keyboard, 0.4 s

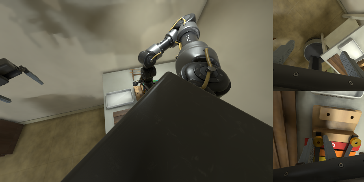R 69 598 382, 0 100 0, -55 0 84, 23. L -473 320 209, 0 100 0, 66 0 75, 110. Base. Head -49 57. Camera 694, 0 84 54, 100 0 0

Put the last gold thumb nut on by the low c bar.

R> f3 x5
